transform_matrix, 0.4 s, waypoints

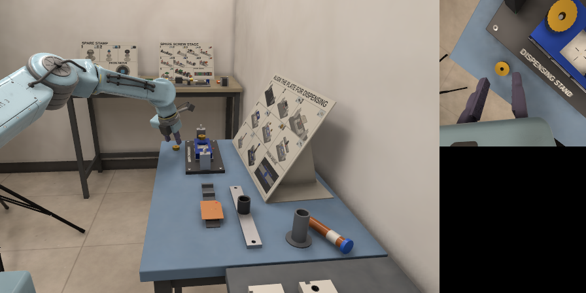R 734 -346 46, 30 -23 -93, -60 -80 0, 38. Camera -252 -386 436, 92 -10 -39, -10 -99 2
matrix: 0.738 -0.605 0.298 0.734 -0.561 -0.796 -0.225 -0.346 0.374 -0.001 -0.928 0.046; gripper: 0.038

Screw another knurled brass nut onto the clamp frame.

matrix: 0.738 -0.605 0.298 0.746 -0.561 -0.796 -0.225 -0.350 0.374 -0.001 -0.927 0.017
